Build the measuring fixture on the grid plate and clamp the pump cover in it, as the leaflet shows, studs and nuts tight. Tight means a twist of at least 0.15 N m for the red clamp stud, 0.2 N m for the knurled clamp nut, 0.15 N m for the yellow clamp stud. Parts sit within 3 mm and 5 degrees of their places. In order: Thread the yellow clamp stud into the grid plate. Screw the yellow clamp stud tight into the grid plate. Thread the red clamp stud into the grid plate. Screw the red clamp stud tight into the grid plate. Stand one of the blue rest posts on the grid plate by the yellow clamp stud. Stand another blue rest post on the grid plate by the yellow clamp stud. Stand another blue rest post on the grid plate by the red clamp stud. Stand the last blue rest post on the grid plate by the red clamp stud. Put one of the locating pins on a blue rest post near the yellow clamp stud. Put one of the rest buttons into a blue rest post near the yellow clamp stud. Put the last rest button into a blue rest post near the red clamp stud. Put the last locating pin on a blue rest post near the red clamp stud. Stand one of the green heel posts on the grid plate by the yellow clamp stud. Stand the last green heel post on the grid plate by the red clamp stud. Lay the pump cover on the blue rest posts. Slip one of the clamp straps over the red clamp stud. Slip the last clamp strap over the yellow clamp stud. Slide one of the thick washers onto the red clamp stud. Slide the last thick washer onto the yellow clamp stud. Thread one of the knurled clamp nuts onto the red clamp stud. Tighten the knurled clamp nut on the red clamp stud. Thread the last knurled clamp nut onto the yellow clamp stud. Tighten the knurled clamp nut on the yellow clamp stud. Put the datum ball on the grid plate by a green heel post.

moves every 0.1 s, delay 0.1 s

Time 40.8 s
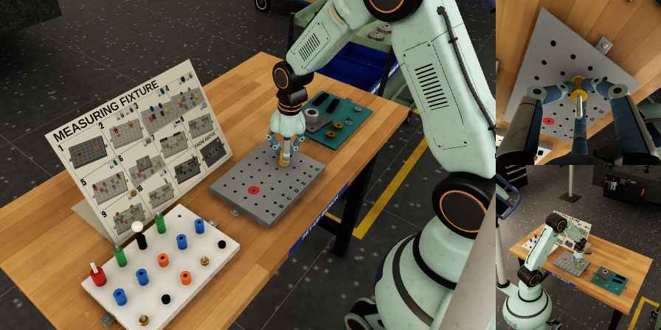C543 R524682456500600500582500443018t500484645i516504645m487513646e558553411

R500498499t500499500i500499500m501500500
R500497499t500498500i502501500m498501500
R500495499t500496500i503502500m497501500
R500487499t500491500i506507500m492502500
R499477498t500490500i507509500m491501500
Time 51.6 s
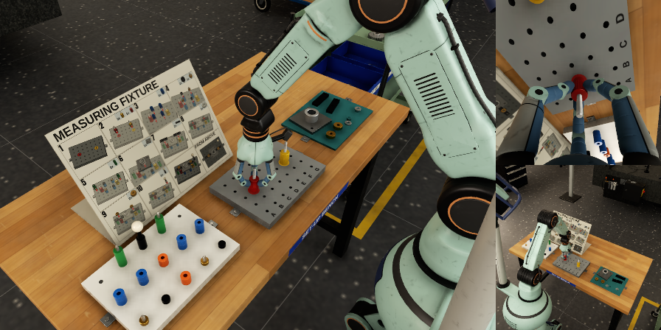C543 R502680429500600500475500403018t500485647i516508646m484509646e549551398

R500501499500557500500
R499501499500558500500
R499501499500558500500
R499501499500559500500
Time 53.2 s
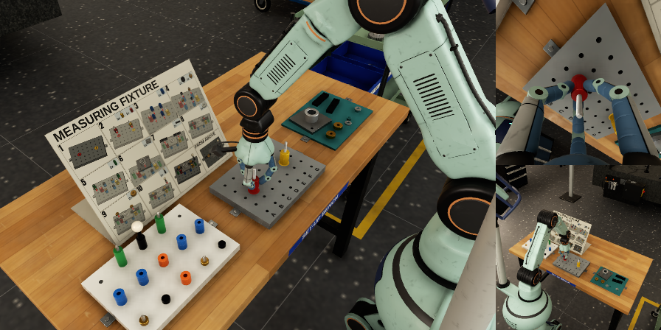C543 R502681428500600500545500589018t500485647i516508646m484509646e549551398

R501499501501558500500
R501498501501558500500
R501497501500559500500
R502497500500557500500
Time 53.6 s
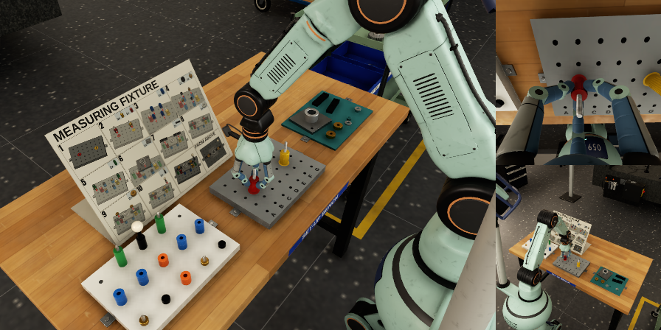C543 R502681428500600500599500512018t500485647i516508646m484509646e549551398

R502497500500554499500
R501497500500535499500
R501497499500513500500
hold
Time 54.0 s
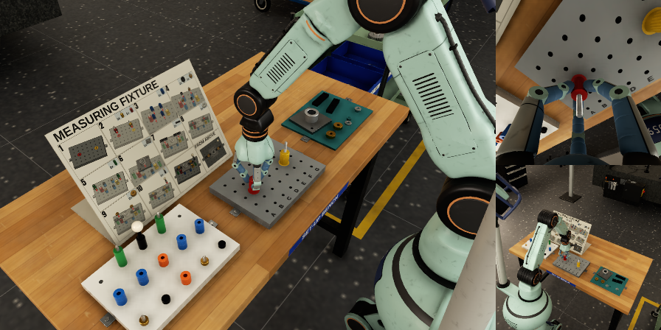C543 R502681428500600500592500462018t500484647i516508646m484509646e549551398

hold
R500499500
hold
R501499499
hold
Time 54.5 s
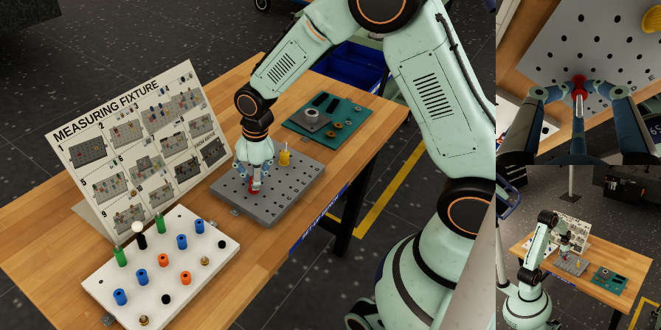C543 R502681428500600500592500461018t500485647i516508646m484509646e549551398

R500500500
hold
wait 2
R501498499500493500500t500511495i485494493m514492493
R502497499500482500500t500503498i496498498m504498498
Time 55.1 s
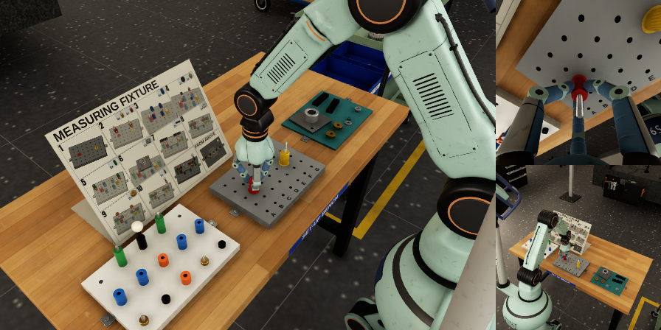C543 R502681428500600500593500463018t500485647i516509646m484509646e549551398

R502497499500465499500t500499500i501500500m499501500
R501498499500449499500t500497500i503501500m498502500
R501499499500442500500t500495500i505503500m496504500
R501500500500440501500t500494499i505503500m495504500
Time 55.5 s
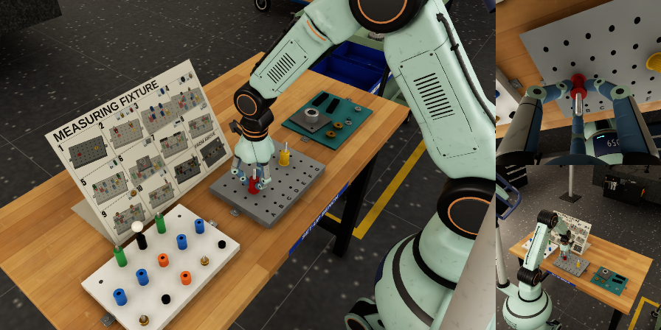C543 R502680428501600500595499532025t500480647i519510646m481510646e549551398

R500501500500441500500t500495499i503502500m498501500
R500501500500440500500t500498499i500501500
R500501499500441500500
R501501499500440500500
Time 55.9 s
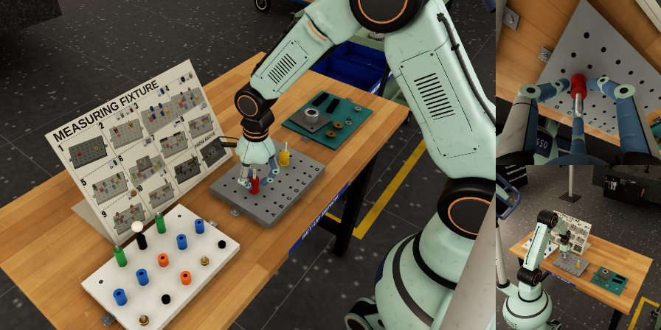C543 R502680428500600500546500589032t500476646i521512646m479512646e549551398

R500501499500440500500
R500501500499441500500
R500501500499441500500
R500500500500440500500
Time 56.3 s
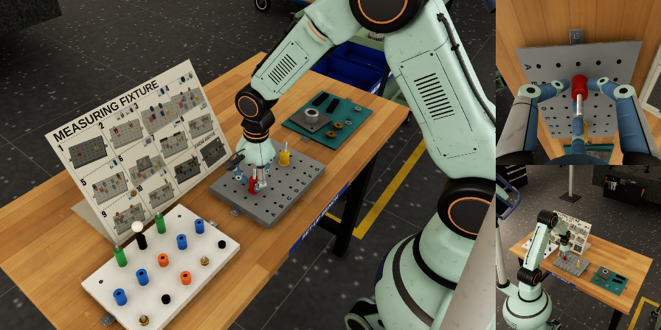C543 R502681428500600500449500586032t500476646i520512646m479511646e549551398

R500500500500441500500
R500500500500442500500
R500500501500441500500
R500500500500441500500
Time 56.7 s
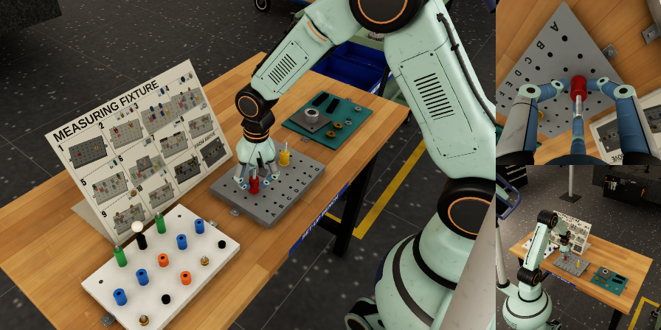C543 R503681428500600500403500525032t500476646i520512646m479511646e549551398

R500500500500441500500
R500500500500441500500
R500500500500441500500
R500500500500441500500
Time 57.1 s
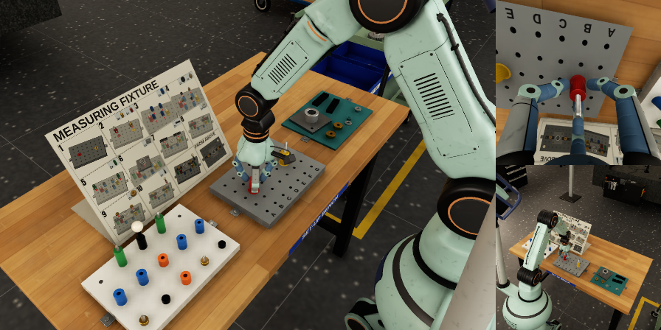C543 R502681428500600500426500432032t500476646i520512646m479511646e549551398

R500500500500440500500
R500500500500440500500
R500500500500440500500
R500500500500441500500
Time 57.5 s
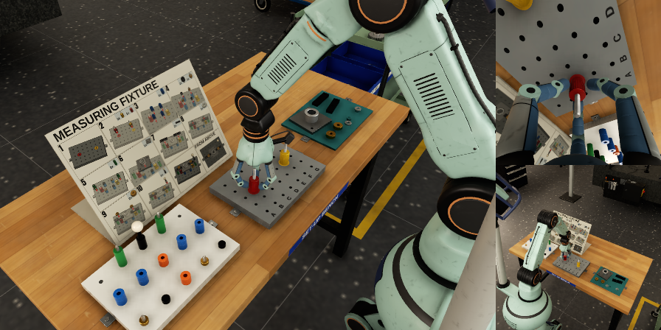C543 R502681428500600500496500400032t500476646i520512646m479511646e549551398

R500500500500440500500
R500500500500445500500
R500500500500466500500
hold
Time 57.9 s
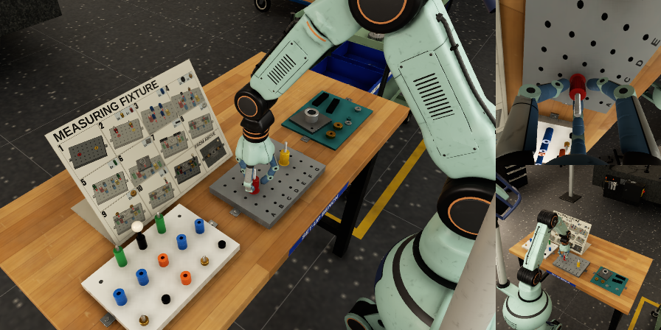C543 R502681428501600500573499431032t500476646i520512646m479511646e549551398

hold
hold
Rt500504500i496498500m504499500
R500500499
Rt500504500i496498500m504498500
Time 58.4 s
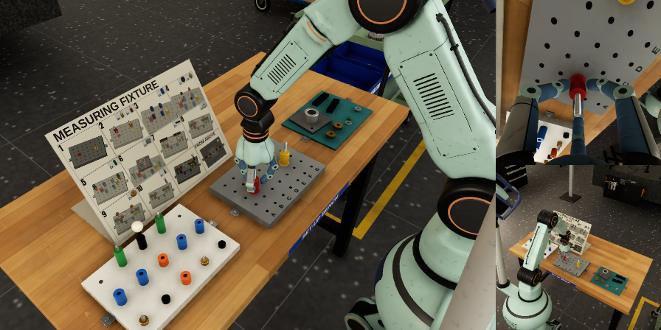C543 R502681428501600500573499432026t500479646i518511646m481511646e549551398

R499500499500501501500t500499500i496497500m503498500
R500500499500507501500t500499500m503498500
R500500500500517500500i501500500m503498500
R500500500500535500500m503498500
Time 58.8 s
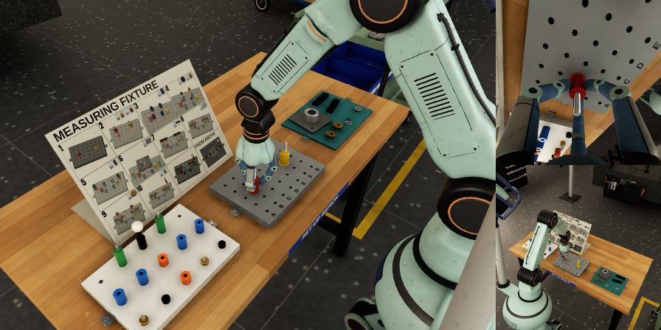C543 R502681427500600500567500426023t500478647i517509647m484509646e549551398

R499501500500551500500i500501499m504498500
R500500500500558500500t500505498i492496497m506497497
R500500501500558500500t500511496i485491493m512492493
R500500501500559500500t500516493i480489489m516488488
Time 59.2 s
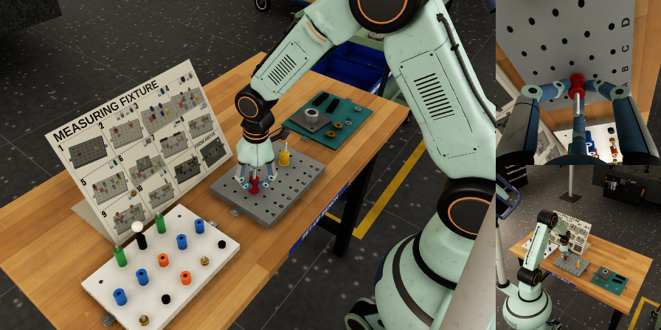C543 R502681427500600500499500400021t500478646i515509646m487510647e549551398

R500500500500560500500i483490490m516487488
R500500500500559500500
R501499500500559500500
R502499500499559500500m516486489
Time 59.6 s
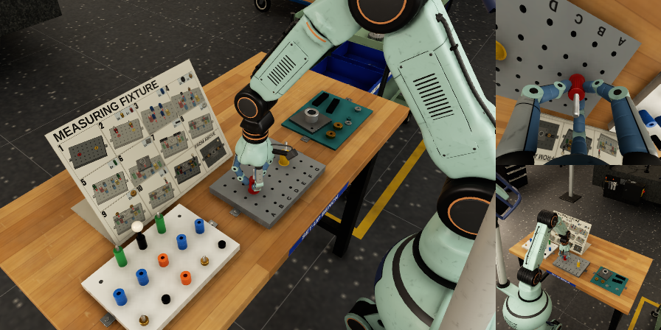C543 R502681428500600500422500438019t500480646i513508645m487510646e549551398

R502499500499560500500
R502499499500559500500
R502499499500559500500
R502499498499559500500t500513494m515485489
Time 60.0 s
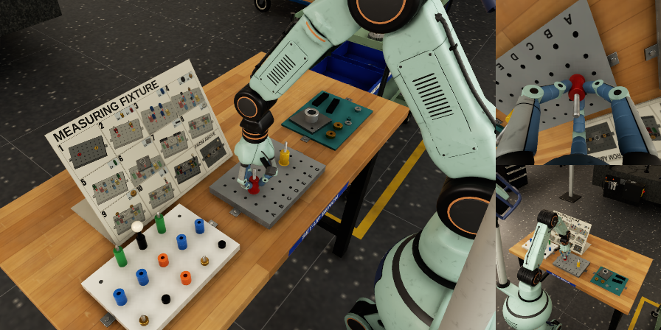C543 R502681428500600501405499532019t500480646i513509645m487510646e549551398

R502500498499560500500
R502500498500559500500
R502499497500560500500
R502500497499560500500
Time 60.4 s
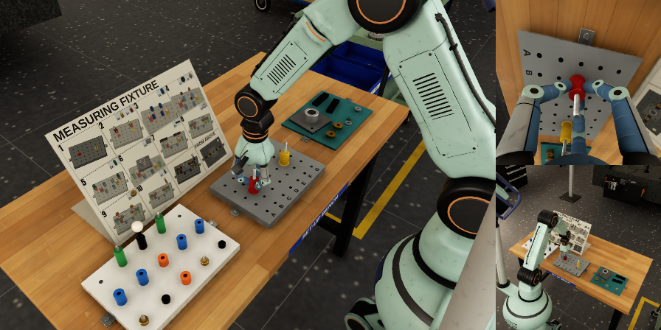C543 R502681428500600501466499594019t500481646i513509645m486510646e549551398

R502500497499559500500
R501499496499559500500m515483488
R501500496500560500500
R500500497500559500500
